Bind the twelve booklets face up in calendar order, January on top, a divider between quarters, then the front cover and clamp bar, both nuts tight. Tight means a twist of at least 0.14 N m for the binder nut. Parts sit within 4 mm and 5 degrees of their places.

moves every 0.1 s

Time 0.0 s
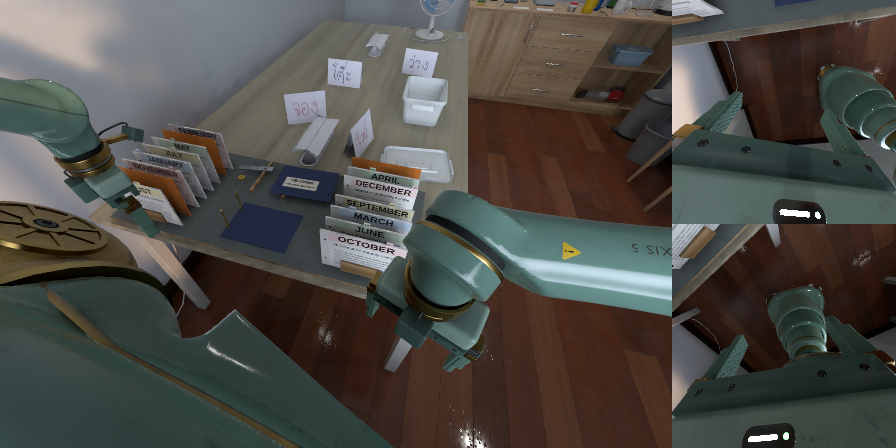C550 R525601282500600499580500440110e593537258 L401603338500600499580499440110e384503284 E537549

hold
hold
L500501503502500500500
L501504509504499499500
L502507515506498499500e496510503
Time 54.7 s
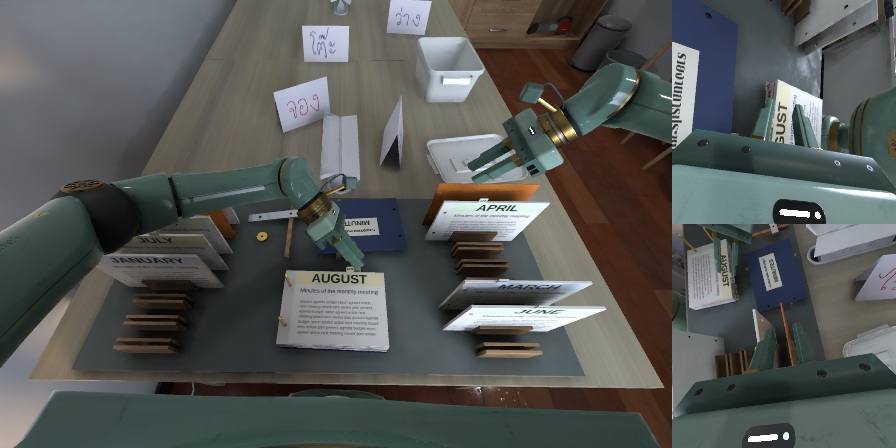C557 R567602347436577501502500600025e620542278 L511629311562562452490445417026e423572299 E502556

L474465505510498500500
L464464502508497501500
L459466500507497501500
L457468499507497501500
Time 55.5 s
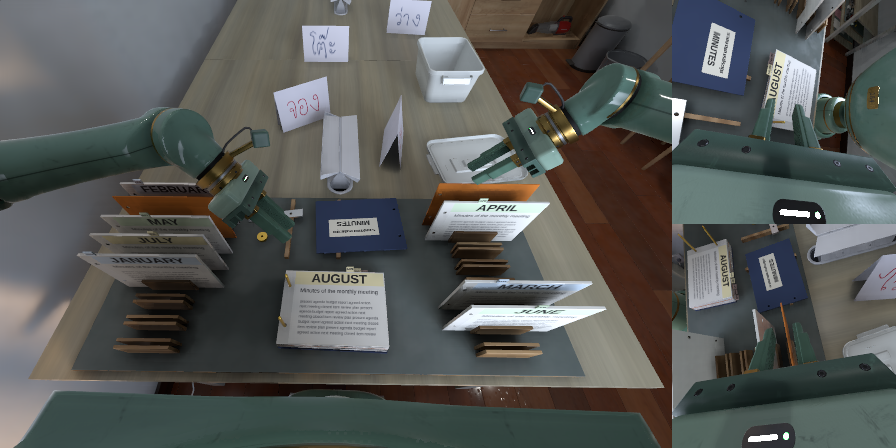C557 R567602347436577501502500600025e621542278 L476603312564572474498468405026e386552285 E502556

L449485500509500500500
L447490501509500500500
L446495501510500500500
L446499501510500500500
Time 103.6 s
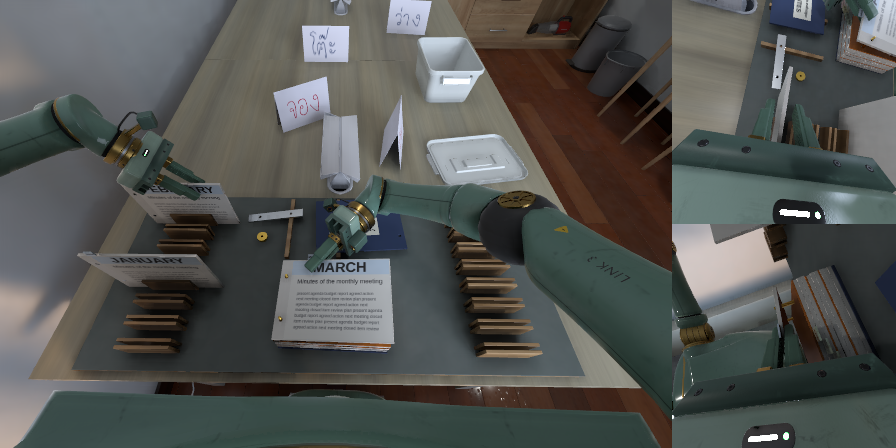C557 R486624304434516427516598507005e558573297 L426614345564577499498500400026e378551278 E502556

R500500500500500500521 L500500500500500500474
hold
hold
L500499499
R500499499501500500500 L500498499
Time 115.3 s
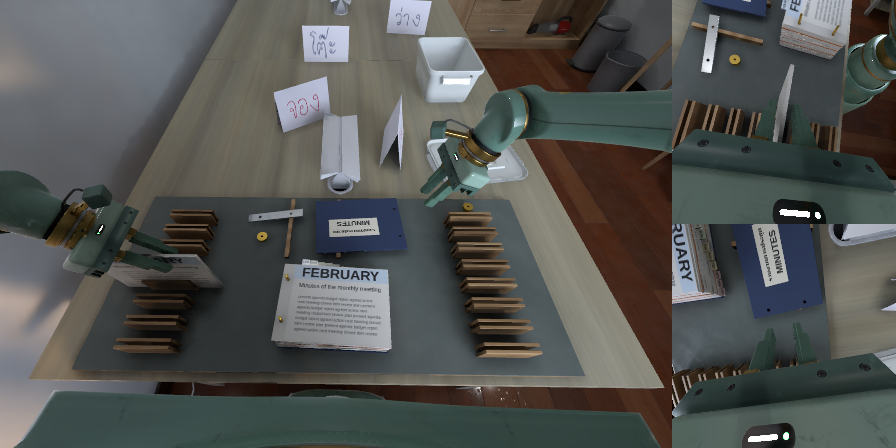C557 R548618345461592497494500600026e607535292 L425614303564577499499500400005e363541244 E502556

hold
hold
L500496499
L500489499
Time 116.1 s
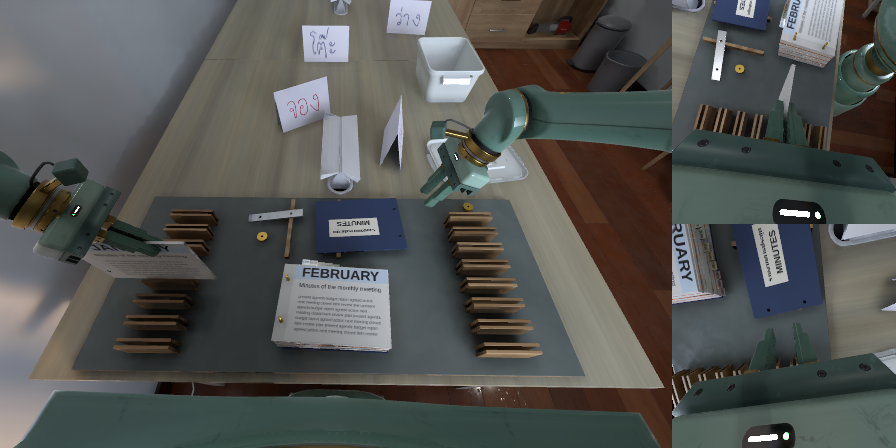C557 R548618345461592497494500600026e607535292 L425600303564577499499500400005e362538240 E502556

L500451499
L501448499
L504449499499500499500
L510452499496501499500
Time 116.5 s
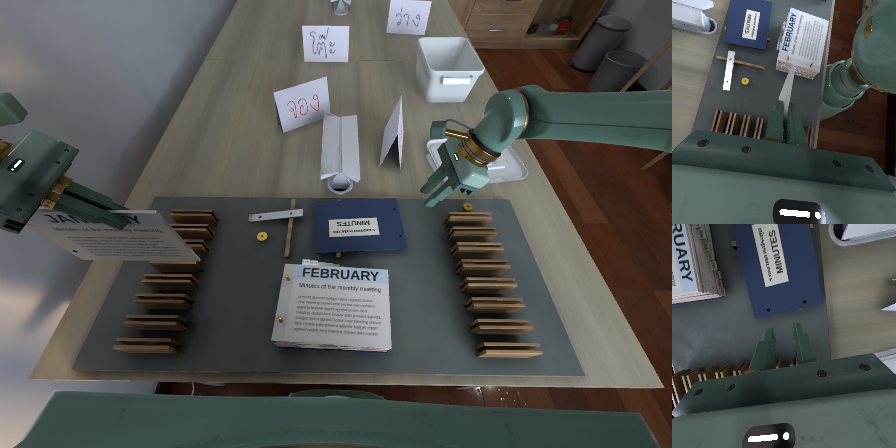C557 R548618345461592497494500600026e607536292 L426578303564577498499499400005e362535237 E502556

L520463499491501499500
L530480499485501500500
L537495498482501500500e509502543
L539500498481501499500e512501543
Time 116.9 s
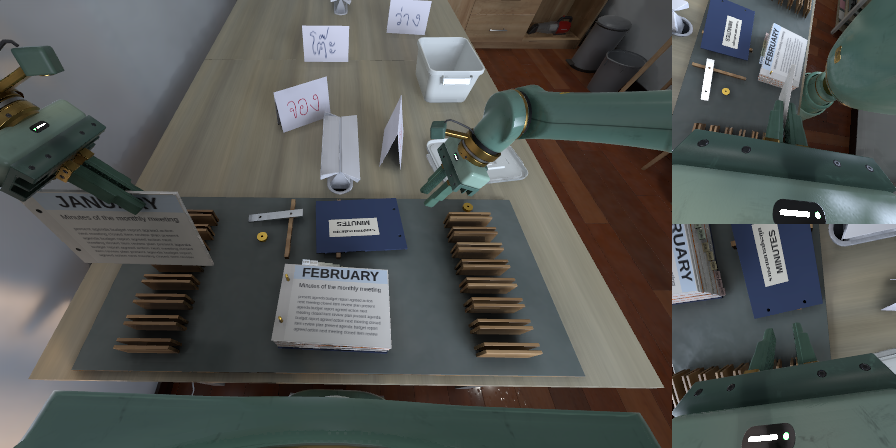C557 R548618345461592497494500600026e607536292 L440571302564574480498476403005e364536251 E502556

Re499495500 L539502498482501499500
L538504498482501500500
L538506498482501500500
L539509498481501500500
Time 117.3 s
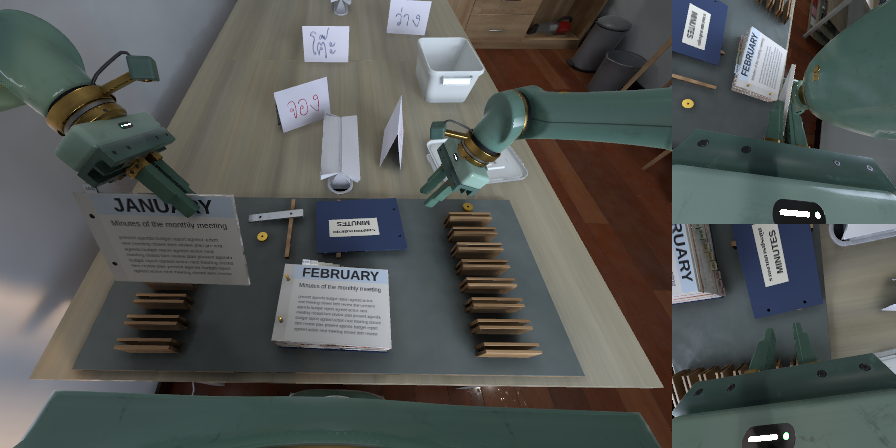C557 R548618345461592497494500600026e606535292 L456574302564566459496450413005e371538269 E502556

L539511498481501500500
R500499500 L538511498482501500500
L538512498482501500500
L539513498482500500500
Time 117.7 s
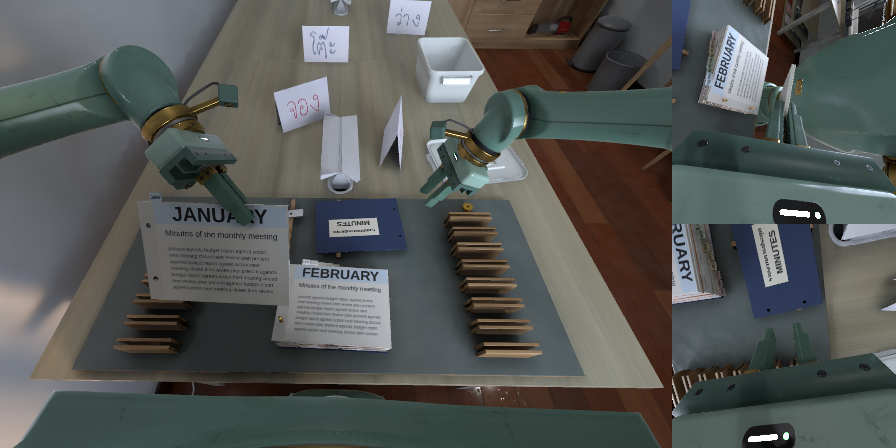C557 R548618345461592497494500600026e606535292 L472579302562552442494428430005e383544284 E502556

L540515499482500500500
L540517499482501500500
L540520499481501500500
L541523499482500500500
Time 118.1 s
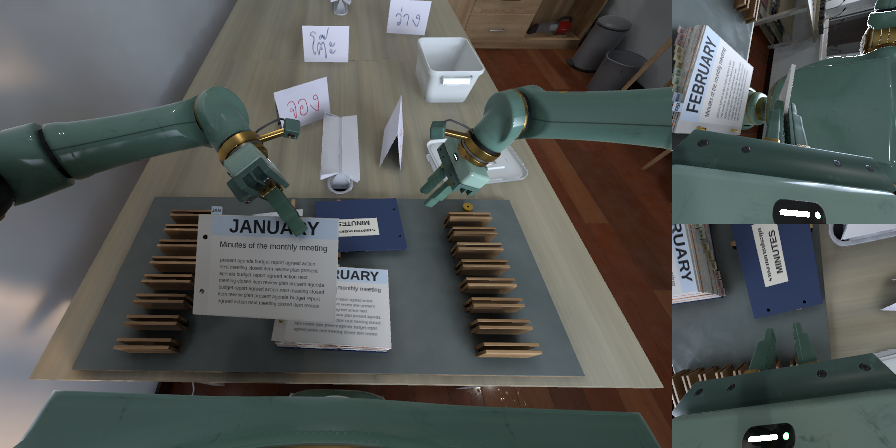C557 R548618345461592497494500600026e606535292 L490587302561534428494412453005e398554295 E502556

L541527500483500500500
L540530500484500500500
L539532500485500500500
L538533500486500500500
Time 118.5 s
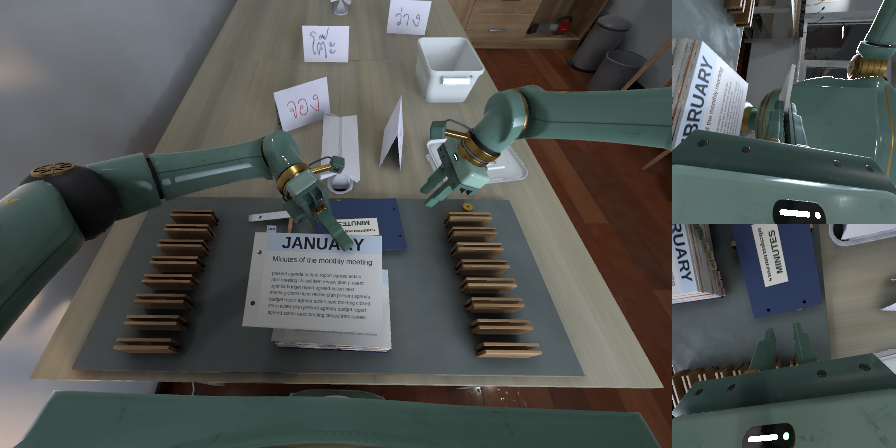C557 R548618345461592497494500600026e606534292 L507600302560516422493403475005e419566300 E502556

L537534500487500500500
L535534500487500500500
L527529500490499500500
L514521499
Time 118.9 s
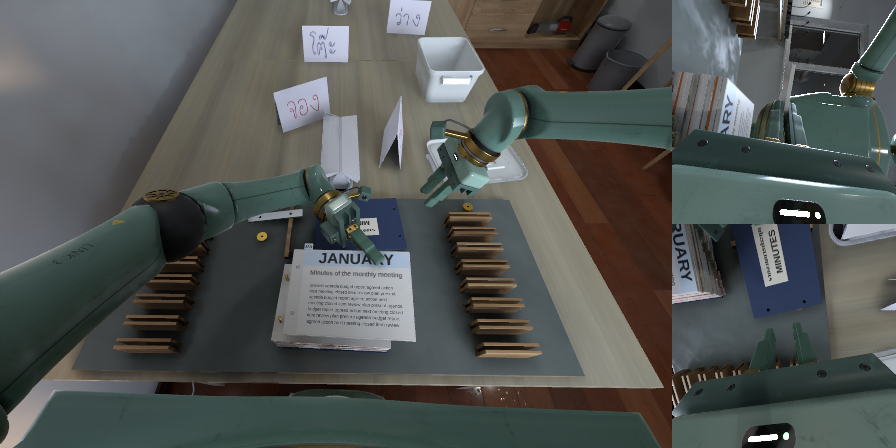C557 R548618345461592497494500600026e606535292 L520612302560502420492401491005e443576298 E502556

L503513500499499500500
L499506500
hold
hold
hold
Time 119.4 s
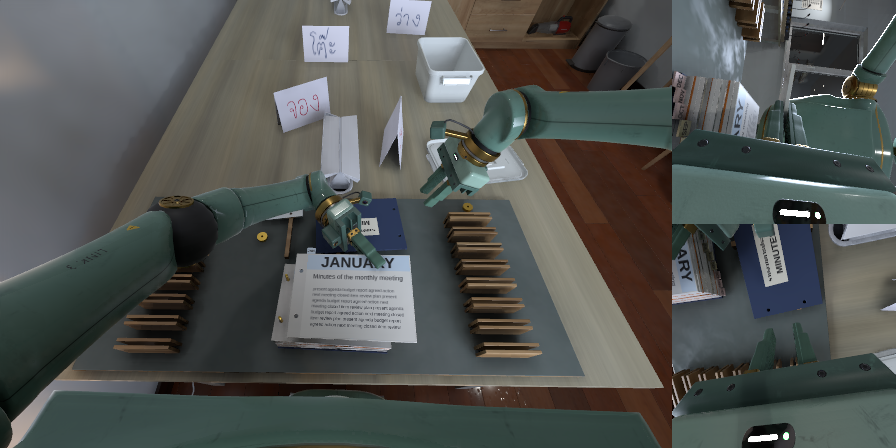C557 R548618345461592497494500600026e606535292 L520615302560502420492401492005e448577297 E502556

L490501500499500501500
L482503501
L481503502
L485503501499500500500
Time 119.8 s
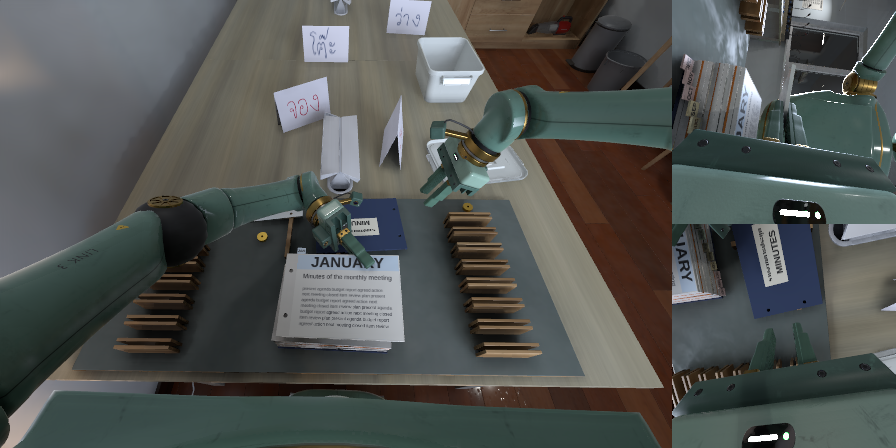C557 R548618345461592497494500600026e606535292 L515616303561502421493401492005e443577297 E502556

L491504500
L496505499
L499506499
L500507499
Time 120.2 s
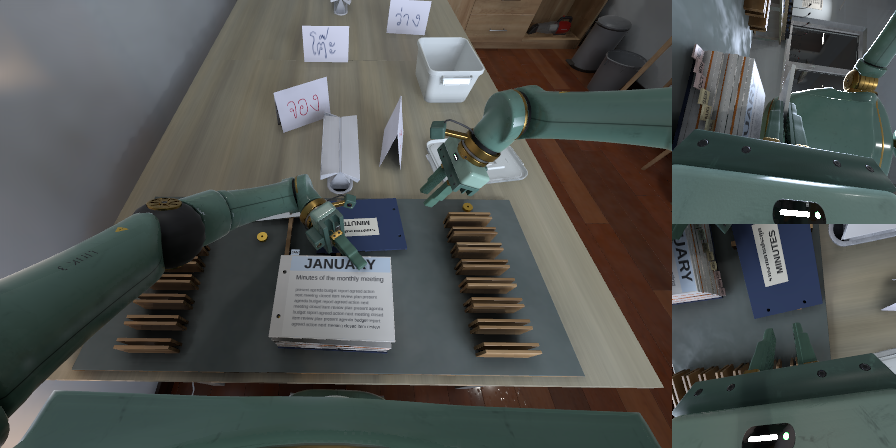C557 R548618345461592497494500600026e606535292 L512618303561502420493401493005e443578297 E502556

L500509499
L500511500
L501508500
hold
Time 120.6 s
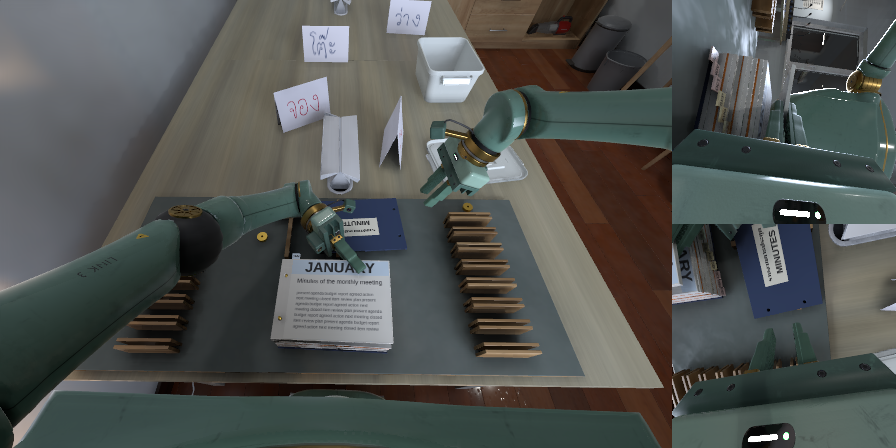C557 R548618345461592497494500600026e606535292 L512622303561501420493400493005e450580295 E502556

hold
L499499499
hold
hold
